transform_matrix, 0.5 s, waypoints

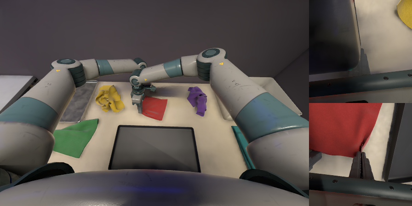R 505 111 28, -19 3 -98, -97 12 19, 3. L 628 107 15, -18 0 -98, 12 99 -2, 0. Base. Camera 128 3 679, 56 2 -83, 3 -100 0
right matrix: -0.126 -0.973 -0.191 0.505 -0.992 0.123 0.026 0.111 -0.001 0.193 -0.981 0.028; gripper: 0.003
left matrix: -0.977 0.121 -0.176 0.628 0.123 0.992 -0.001 0.107 0.174 -0.023 -0.984 0.015; gripper: 0.000
base: 0.000 0.000 0.000

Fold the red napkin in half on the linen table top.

right matrix: -0.208 -0.970 -0.126 0.505 -0.978 0.207 0.020 0.101 0.007 0.128 -0.992 0.055; gripper: 0.001
left matrix: -0.977 0.120 -0.178 0.627 0.122 0.992 0.000 0.107 0.177 -0.022 -0.984 0.013
